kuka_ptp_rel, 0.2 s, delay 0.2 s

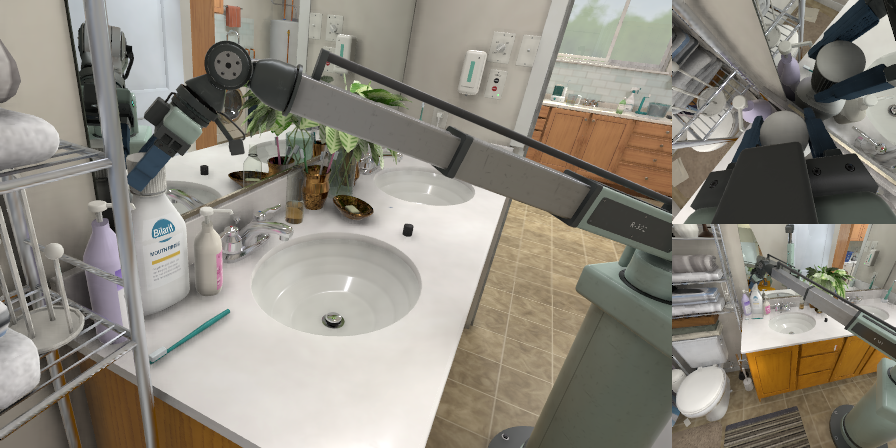R joints 9 106 280 280 8 -67 -11, 1197 -147 246, 64 3 -77, 3 -100 -1, 55. Camera 1122 524 480, -33 -84 -43, -94 32 11

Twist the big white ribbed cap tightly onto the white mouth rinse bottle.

PTP_REL {A1 -0.27, A2 -0.51, A3 -0.6, A4 -0.6, A5 -1.61, A6 0.52, A7 2.49}
GRIP(45.7)
